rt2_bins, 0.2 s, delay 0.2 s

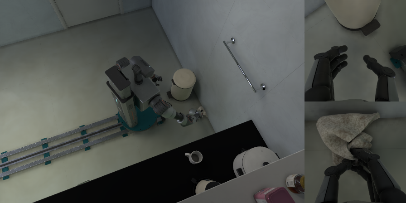R 553 -400 29, 41 -12 -91, -26 -96 0, 0, tips 0 -9 144, 23 -6 143, 0 9 149, -23 -9 140. L 429 160 174, 37 -33 -87, -81 -57 -13, 40, tips 0 30 145, 23 -28 147, 0 -28 146, -23 -28 146. Base. Camera -379 -698 2329, 25 31 -92, 78 -63 1

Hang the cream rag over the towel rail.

0 127 128 147 128 128 128 255 128 128 128 128 128 128 128 128 128 128 128 128 128 128 128 128 128 128 174 128 128 128 128 128 128 128 128 128 128 128 128 128 128 128
